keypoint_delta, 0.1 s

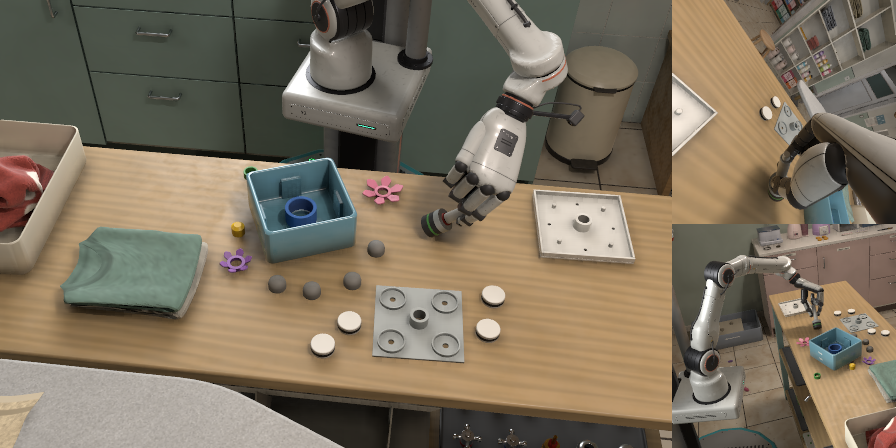R 245 1015 1024, -38 92 8, -21 0 -98, 4, tips 21 48 176, 23 82 178, 9 64 90, -14 60 79, -31 59 72. Camera 1087, 1 72 70, 100 -1 0

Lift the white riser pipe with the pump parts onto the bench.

R530522495463482501465481510t502517495i503482494m500500500r500500500l501499501
